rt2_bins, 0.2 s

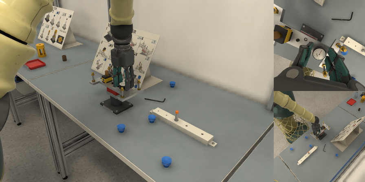R 658 -167 135, 0 0 -100, -8 -100 0, 48. Camera -61 -647 576, 76 44 -48, 50 -87 -1

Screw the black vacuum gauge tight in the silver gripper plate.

0 128 128 128 128 128 214 145
